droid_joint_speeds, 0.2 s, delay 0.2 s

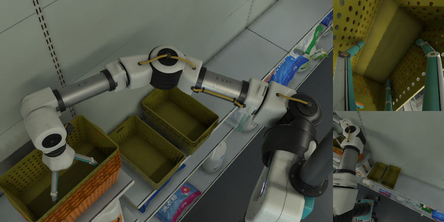R joints 99 0 -93 55 -81 93 74, 579 140 427, 0 0 -100, -95 33 -1, 175, tips 0 -89 202, 84 48 199, -84 49 199. Torso joints 545. Base. Camera 162 447 1443, 20 -53 -82, -92 -39 2

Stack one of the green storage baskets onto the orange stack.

[-0.01, 0.00, 0.00, 0.01, 0.00, -0.01, 0.00, 0.00, 0.000, 0.000, 0.000, 0.000, 0.000, 0.000, 0.002, -0.004, 0.008, 0.000, 0.000, 0.000, 0.00]
